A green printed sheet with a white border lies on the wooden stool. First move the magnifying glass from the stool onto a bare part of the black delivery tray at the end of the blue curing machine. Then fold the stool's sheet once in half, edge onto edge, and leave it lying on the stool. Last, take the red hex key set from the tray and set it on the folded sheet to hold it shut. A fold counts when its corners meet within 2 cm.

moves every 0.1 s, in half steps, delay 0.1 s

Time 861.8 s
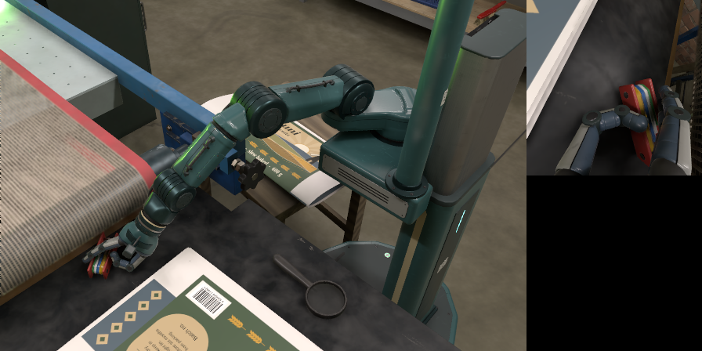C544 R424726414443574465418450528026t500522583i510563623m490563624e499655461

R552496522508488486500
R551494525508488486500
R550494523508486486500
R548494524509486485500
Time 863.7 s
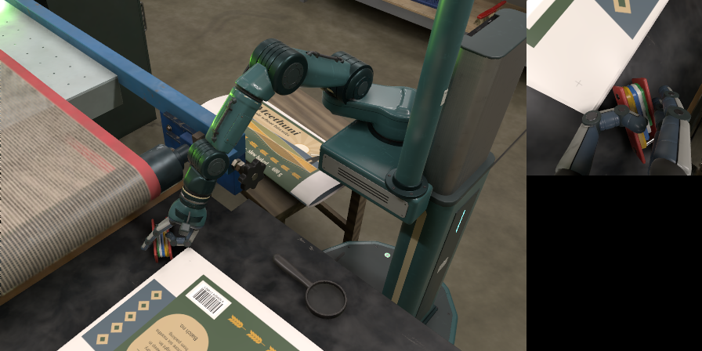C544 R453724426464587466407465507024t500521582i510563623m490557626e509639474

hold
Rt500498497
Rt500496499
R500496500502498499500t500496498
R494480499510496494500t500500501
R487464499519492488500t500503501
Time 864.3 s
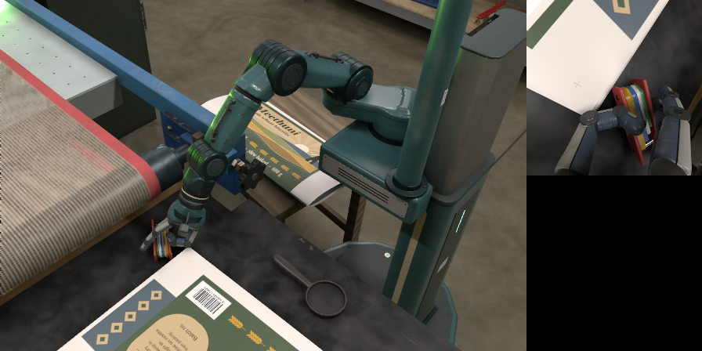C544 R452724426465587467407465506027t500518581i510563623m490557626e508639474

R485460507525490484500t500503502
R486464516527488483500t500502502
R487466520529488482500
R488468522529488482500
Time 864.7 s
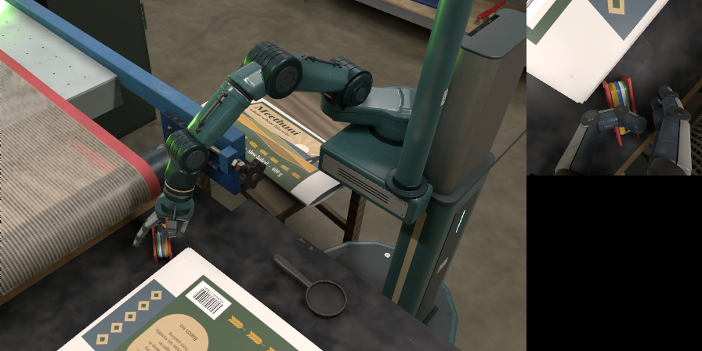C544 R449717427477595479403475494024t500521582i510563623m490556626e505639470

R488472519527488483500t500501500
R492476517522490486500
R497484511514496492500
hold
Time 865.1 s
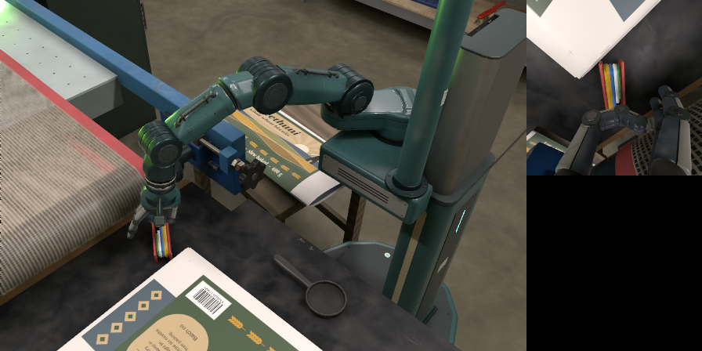C544 R446711431490599496402490483023t500521583i510563623m490556626e501644464

hold
hold
hold
hold
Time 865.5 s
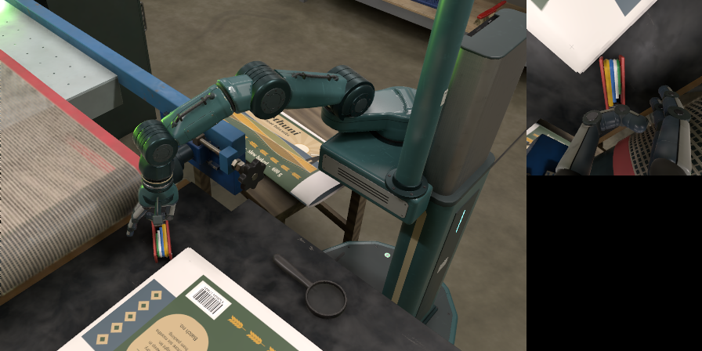C544 R446710432491600499402491482023t500522583i510563623m490556626e500645463

Rt500493513i500495501m500498499
Rt500486522i500487503m500494500
Rt500486520i500487503m500494500
Rt500484515i500488502m500492500
Rt500484511i500490501m500492500
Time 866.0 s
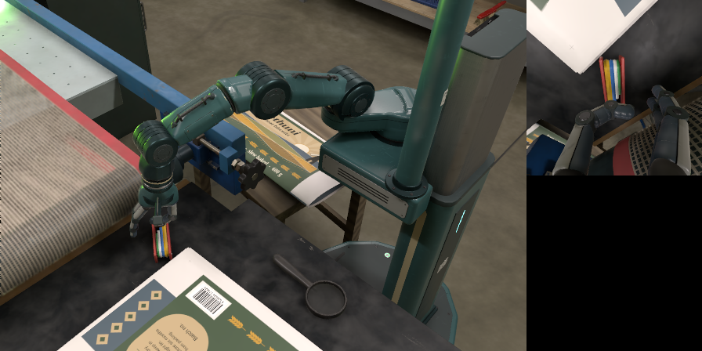C544 R446710432491600499402491482026t500511601i510553625m490551626e500645463

Rt500483509i500491500m500492500
Rt500478509i500492499m500493499
Rt500470510i500493499m500493499
Rt500474508i500493498m500494498
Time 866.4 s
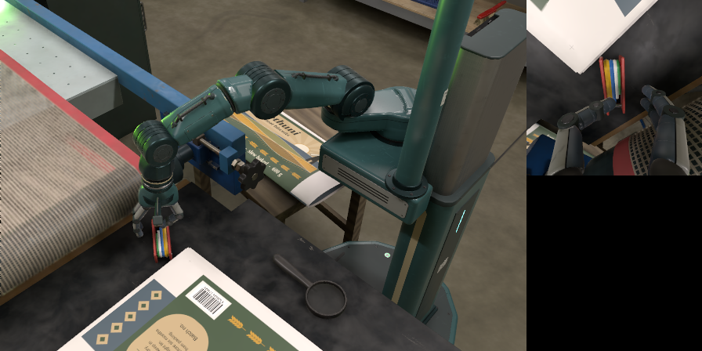C544 R446710432491600499402491482036t500491615i510542626m490541626e500645463

Rt500483504i500494498m500494498
hold
hold
hold
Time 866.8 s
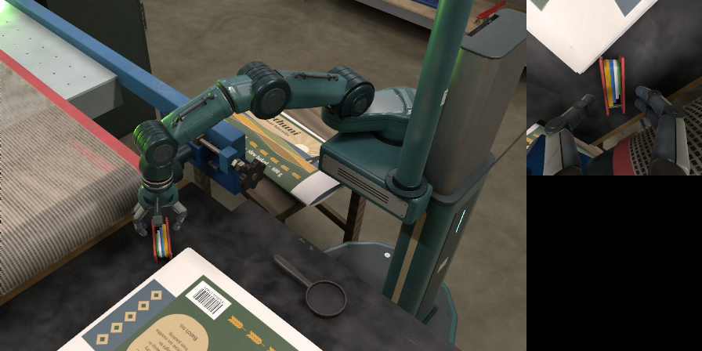C544 R446710432491600499402491482053t500466622i510533623m490533623e500645463

hold
R505498504
hold
hold
hold
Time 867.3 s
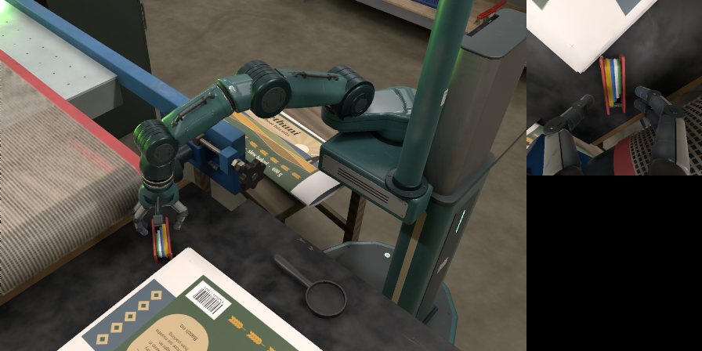C544 R446710432491600499402491482053t500466622i510533623m490533623e500645464

R503514501500498500500t500501500i500499500
R501528502t500505500i500497500m500497500
R501534502t500501500i500499500m500499500
R500532500i500499500m500499500
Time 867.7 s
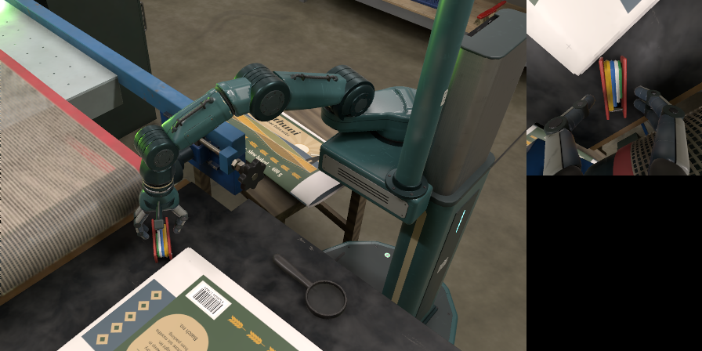C544 R446714432492600499402491481049t500468622i510532623m490532623e500646463

R500532500t500499500
R501530502
R503518501
hold
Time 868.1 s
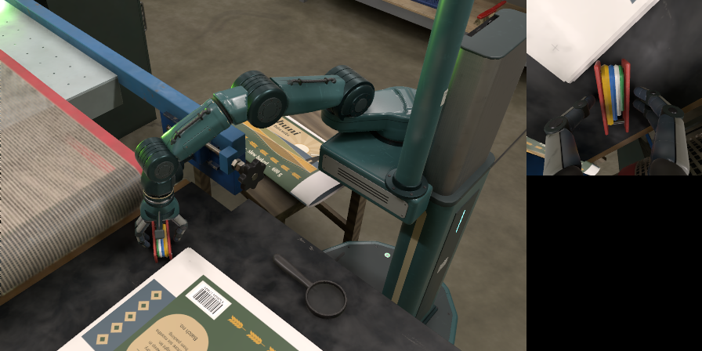C544 R445721432492600499402491482050t500468622i510532623m490532623e499650463

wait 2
Rt500505500i500495500m500495500
hold
Rt500505500i500495500m500495500
Rt500505500i500495500m500495500
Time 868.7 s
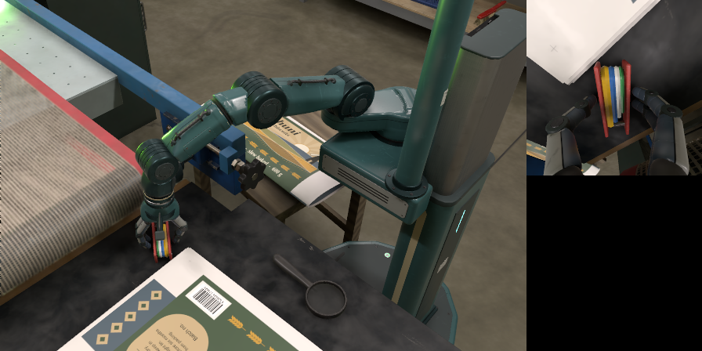C544 R445721432491600499402491482044t500471622i510529623m490529623e499650463

Rt500505500i500495500m500495500
Rt500505500i500494500m500494500
Rt500505500i500494500m500494500
Rt500505499i500496499m500495499
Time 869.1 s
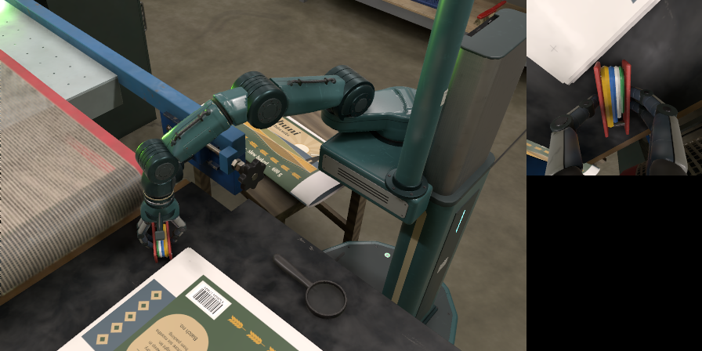C544 R445721432491600498402491482033t500476623i510523624m490523624e499650463

R504500502t500518494i500487496m500486496
Rt500529486i500478491m500478491
Rt500532484i500475490m500475490
Ri500474490m500474490
R506486499
R510466494
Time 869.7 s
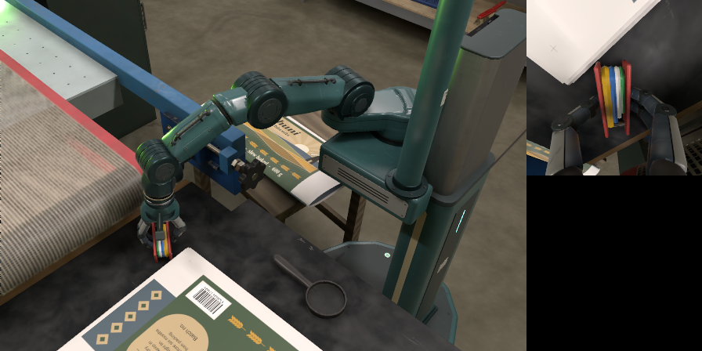C544 R446722432492600499402491481029t500478622i510522623m490522623e499650463

R517446489
R523434483
R526426481
R530420484
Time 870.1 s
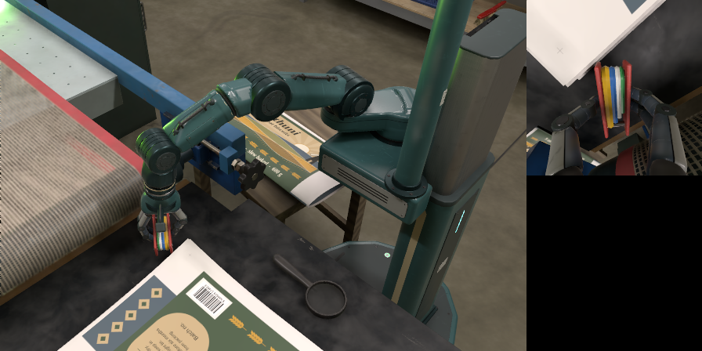C544 R447712430491600499402491482029t500478622i510522623m490522623e501645462

R530420491
R529424498
R523444502
R513472501
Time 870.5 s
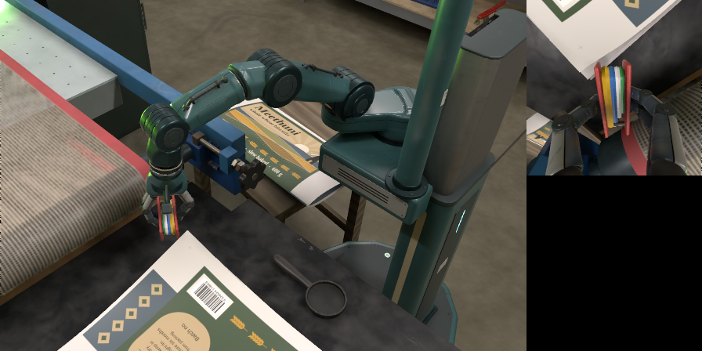C544 R453696428491600498402491482029t500478622i510522623m490522623e506636462

hold
hold
hold
hold
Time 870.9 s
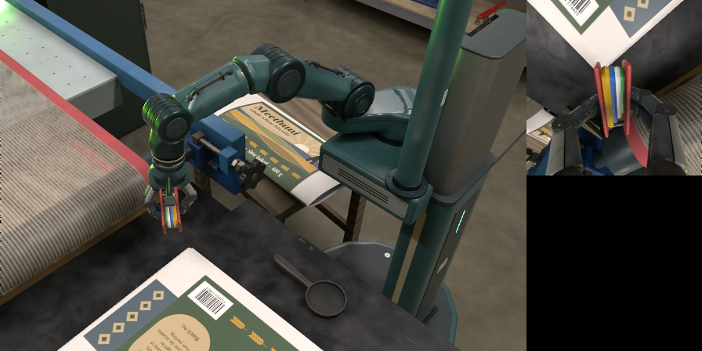C544 R454693428491600499402491482029t500478622i510522623m490522623e507635463

R513480528500498500500
R521460553500496500500
R530446574500496500500
R533440583500494500500
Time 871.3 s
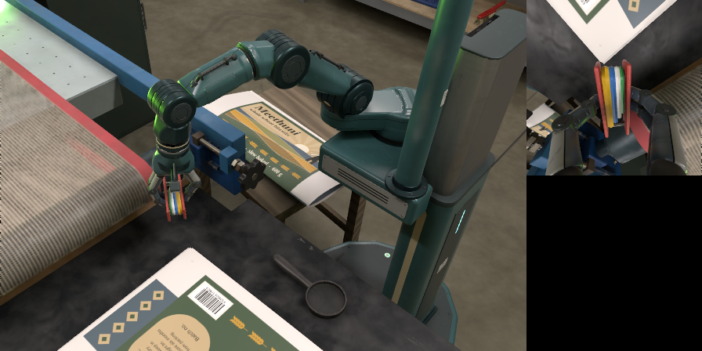C544 R457688435491600498402491480029t500478622i510522623m490522623e509630468

R536440588500494500500
R537444590500492500500
R540450593502492499500
R541454595502492499500
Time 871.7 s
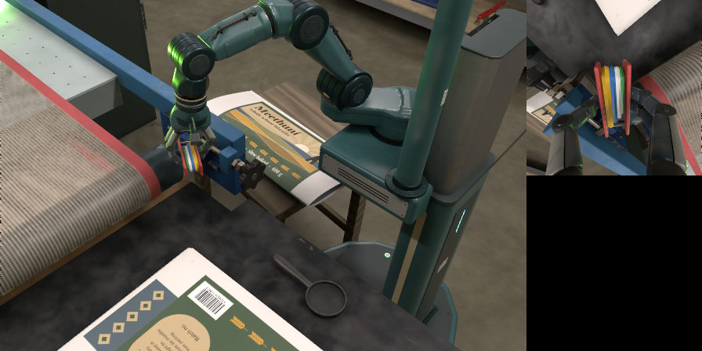C544 R464676453491600498404490475029t500478622i510522623m490522623e518619483

R544460597502492499500
R545468599499492498500
R547478601499492498500
R547488601502492499500
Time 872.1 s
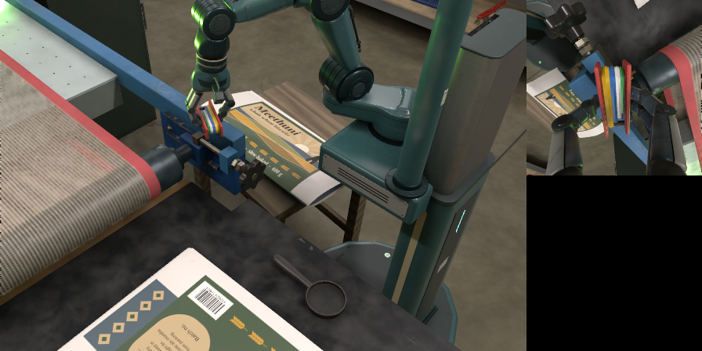C544 R473668474491600497405490469029t500478622i510522623m490522623e530612498

R547500601502490499500
R548510600502490499500
R548520600502492499500
R546526596500492500500
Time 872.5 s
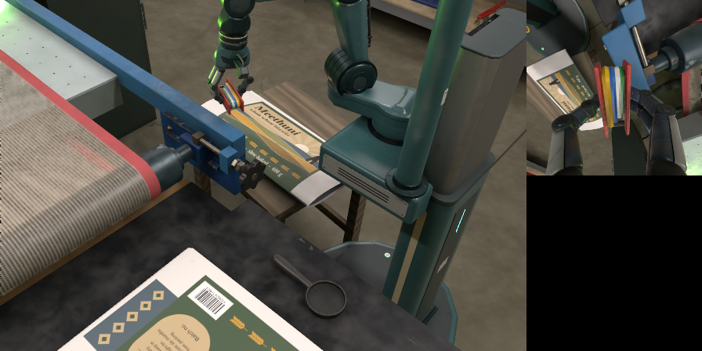C544 R483670496491600497408491463029t500478622i510522623m490522623e542608512

R545534594500490500500e541498547
R544542593502490499500
R543548591502490499500
R540552586500490500500
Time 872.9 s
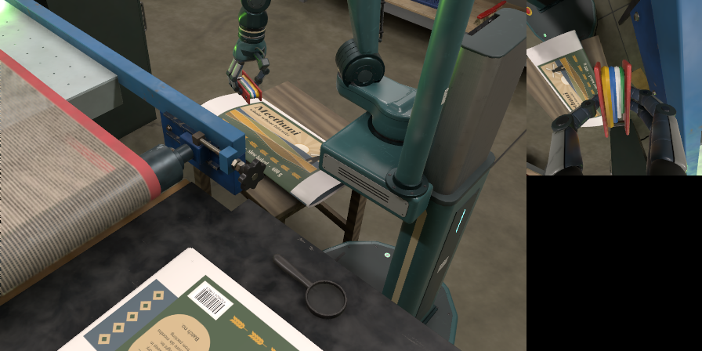C544 R492678516492600496410491456029t500478622i510522623m490522623e552608521

R537556585500490500500
R537560585500492500500
R537564581500492500500
R535566579503490501500
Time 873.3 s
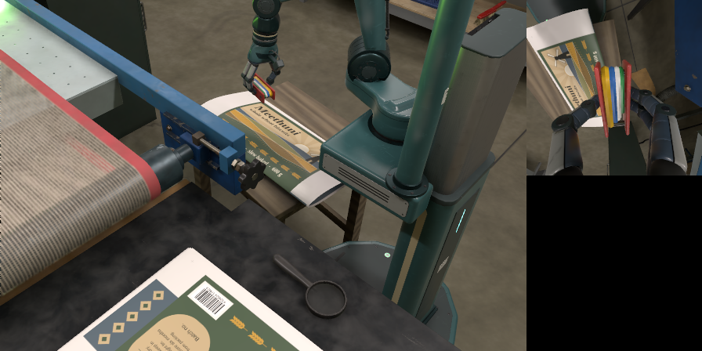C544 R500691534492600495414491450029t500478622i510522623m490522623e555608528

R534566580503490501500
R533568579500492500500
R534570578500492500500
R534570578501492502500
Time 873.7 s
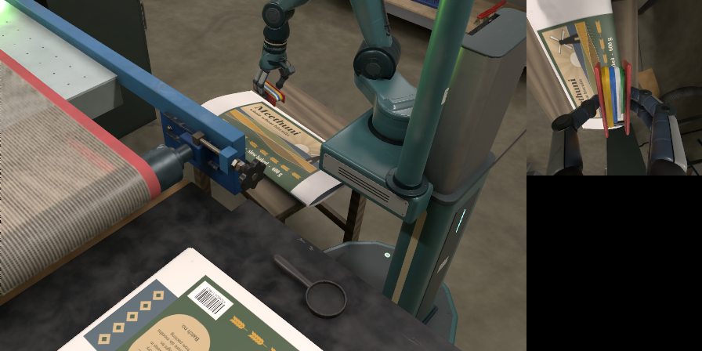C544 R507707551493600494417491445029t500478622i510522623m490522623e551611536

R533568579503492501500
R532568577503492501500
R532568577501492502500
R532570577500494500500
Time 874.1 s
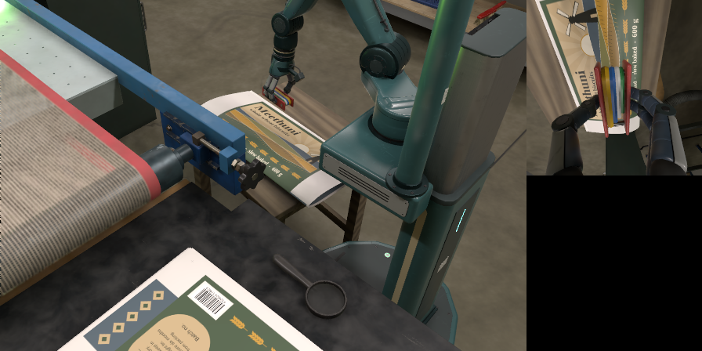C544 R514722568493600495421491439029t500478622i510522623m490522623e547618549

R530574574500494500500
R526578568503494501500
R523586556503496501500
R517594542501496502500
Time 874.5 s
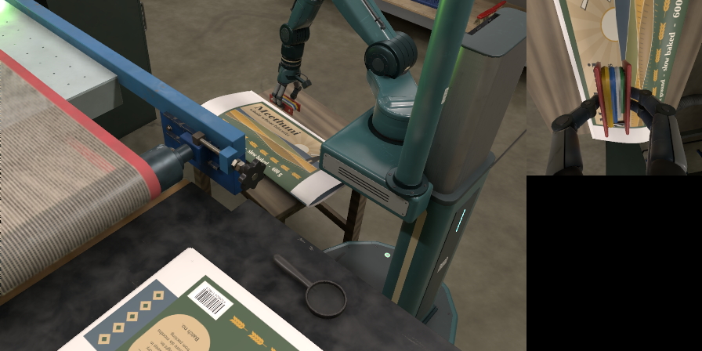C544 R520739583493600494424491436029t500478622i510522623m490522623e545631564

R509594525
R503590512
R502574503
R500558500
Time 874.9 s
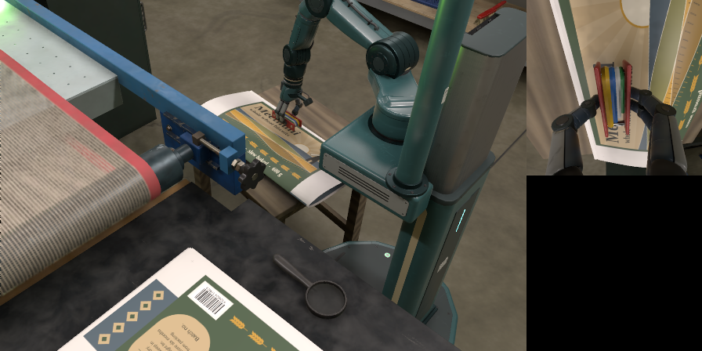C544 R522760588493600494425491435029t500478622i510522623m490522623e542649573

R499542498
R499530498
R499514498
hold
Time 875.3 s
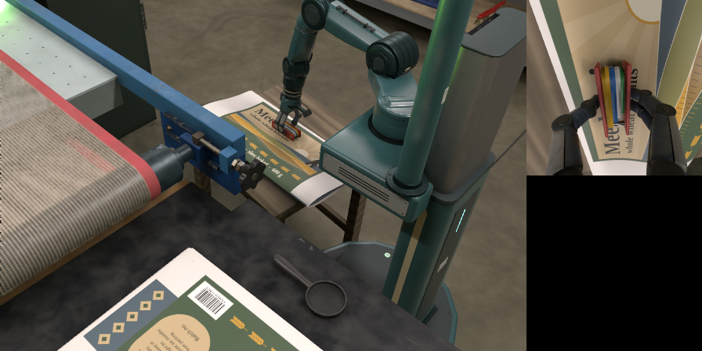C544 R522768588493600494425491435029t500478622i510522623m490522623e541658575

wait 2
R502500499t500518493i500485495m500485495
Rt500502500i500498500m500498500
Rt500499500i500501500m500501500
Rt500498500i500503500m500503500
Rt500497500i500503500m500504500
Rt500494500i500507500m500507500
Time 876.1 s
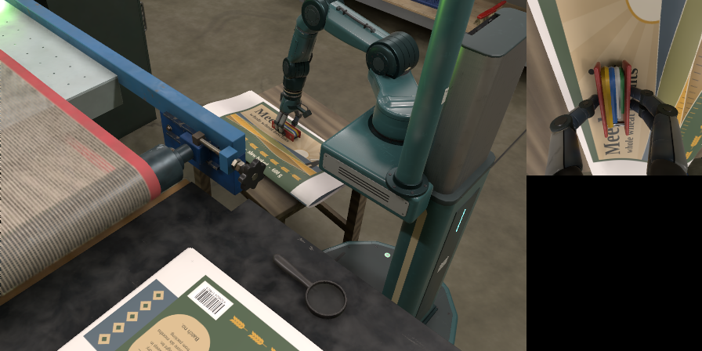C544 R522768588493600494425491435035t500475622i510525623m490525623e541659575

Rt500485500i500515500m500514500
Rt500484500i500516500m500515500
Ri500511500
hold
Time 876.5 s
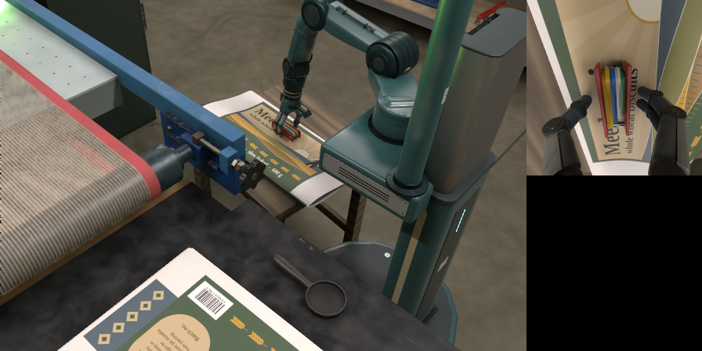C544 R522768588493600494425491435063t500461622i510538624m490538624e541659575

hold
hold
R502488499
R502464499
R501438497
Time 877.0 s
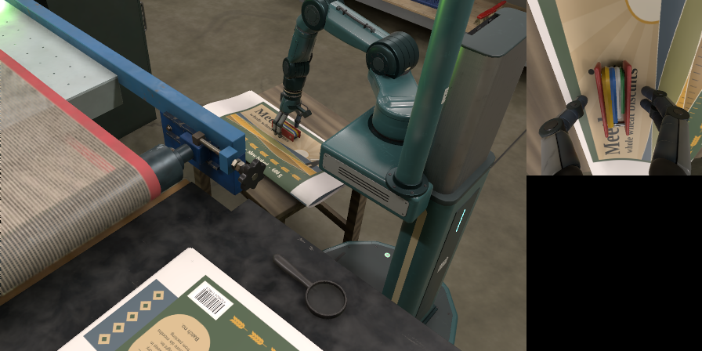C544 R522768588493600494425491435069t500458622i510541624m490542623e541658575

R502418496
R506408494
R508404490
R510404486
